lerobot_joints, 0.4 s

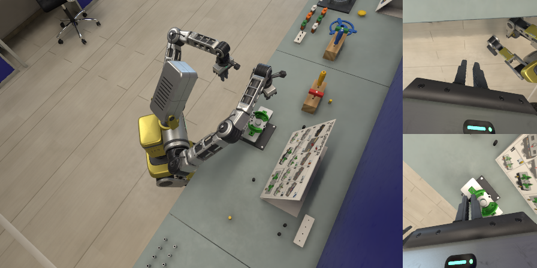R joints 123 -2 -99 43 -67 97 31, 539 12 260, 20 5 -98, 27 -96 0, 7. L joints -34 129 58 107 -55 94 -12, 375 241 197, -1 0 -100, -86 -51 0, 16. Torso joints 301. Base. Camera 210 -689 1316, -2 48 -88, 97 -19 -13
{"right_j1.pos": 122.6, "right_j2.pos": -2.5, "right_j3.pos": -98.6, "right_j4.pos": 43.3, "right_j5.pos": -66.6, "right_j6.pos": 96.6, "right_j7.pos": 30.6, "right_grip.pos": 6, "left_j1.pos": -34.4, "left_j2.pos": 129.2, "left_j3.pos": 57.6, "left_j4.pos": 107.4, "left_j5.pos": -55.1, "left_j6.pos": 94.3, "left_j7.pos": -11.7, "left_grip.pos": 15, "t1.pos": 300.9, "forward.pos": 0.0, "left.pos": 0.0, "turn_left.pos": 0.0}

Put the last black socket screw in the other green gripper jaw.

{"right_j1.pos": 117.4, "right_j2.pos": 3.0, "right_j3.pos": -100.7, "right_j4.pos": 57.7, "right_j5.pos": -69.4, "right_j6.pos": 87.9, "right_j7.pos": 37.4, "right_grip.pos": 0, "left_j1.pos": -34.4, "left_j2.pos": 129.2, "left_j3.pos": 57.6, "left_j4.pos": 107.4, "left_j5.pos": -55.1, "left_j6.pos": 94.3, "left_j7.pos": -11.7, "left_grip.pos": 15, "t1.pos": 300.9, "forward.pos": 0.0, "left.pos": 0.0, "turn_left.pos": 0.0}
